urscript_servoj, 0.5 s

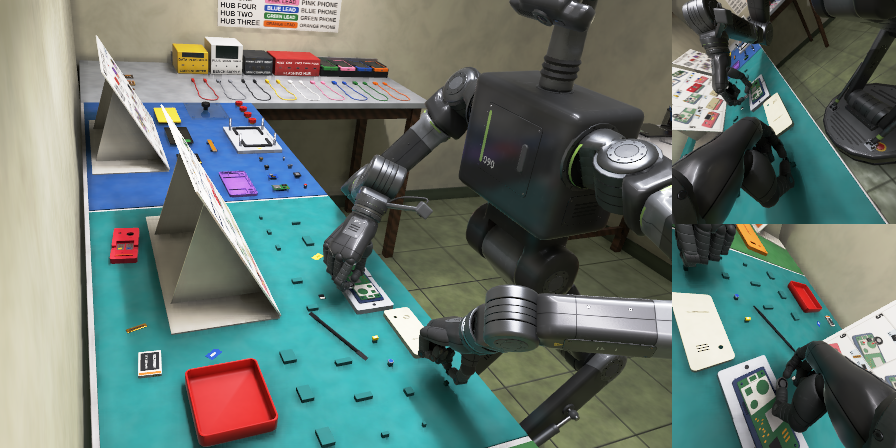R joints 35 18 -52 122 22 -91 30, 381 4 25, 0 -1 -100, 83 56 0, 6, tips 17 31 107, 18 61 108, 6 43 69, -10 41 61, -21 40 55. L joints 63 78 -80 117 110 -56 -65, 320 263 23, 0 0 -100, 1 100 0, 0, tips 17 -35 107, 19 -54 108, 6 -44 68, -10 -41 61, -21 -40 55. Torso joints 280. Base. Camera 815 792 634, -39 -79 -47, -92 38 12
servoj([0.6053, 0.3209, -0.9083, 2.1369, 0.3827, -1.5848, 0.5226]) # right
rq_move(239) # right
set_thumb([0.017, 0.031, 0.107]) # right
set_index([0.018, 0.061, 0.108]) # right
set_middle([0.006, 0.043, 0.069]) # right
set_ring([-0.010, 0.041, 0.061]) # right
set_little([-0.021, 0.040, 0.055]) # right
servoj([1.0985, 1.3686, -1.3885, 2.0471, 1.9228, -0.9714, -1.1388]) # left
rq_move(255) # left
set_thumb([0.017, -0.035, 0.107]) # left
set_index([0.019, -0.054, 0.108]) # left
set_middle([0.006, -0.044, 0.068]) # left
set_ring([-0.010, -0.041, 0.061]) # left
set_little([-0.021, -0.040, 0.055]) # left
set_torso([0.280])
set_base([0.000, 0.000, 0.0000])

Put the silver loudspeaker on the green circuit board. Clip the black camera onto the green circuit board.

servoj([0.6331, 0.3754, -0.9216, 2.1360, 0.6048, -1.4699, 0.2791]) # right
rq_move(255) # right
set_thumb([0.017, 0.033, 0.105]) # right
set_index([0.018, 0.057, 0.106]) # right
set_little([-0.020, 0.039, 0.056]) # right
set_thumb([0.017, -0.038, 0.106]) # left
set_index([0.019, -0.052, 0.107]) # left
set_middle([0.006, -0.044, 0.069]) # left
set_ring([-0.010, -0.041, 0.062]) # left
set_little([-0.021, -0.040, 0.056]) # left
